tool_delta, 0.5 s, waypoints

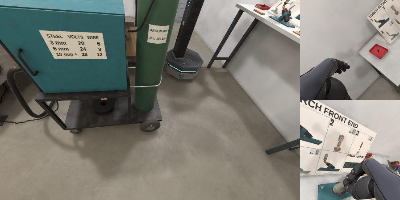R 1228 109 1355, 0 100 0, 90 0 -44, 0, tips 15 42 124, 24 50 125, 6 51 125, -10 41 60, -21 40 55. L 1028 -38 1858, 0 100 0, -100 0 4, 96, tips 15 12 123, 21 -106 124, 4 -106 125, -13 -107 122, -28 -104 102. Base. Camera 1193, 9 78 62, 99 -12 0

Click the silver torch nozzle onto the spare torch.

R501500509500500500500t500502499i499498499m500499500r500500500l500500500 L500500500 B500500500
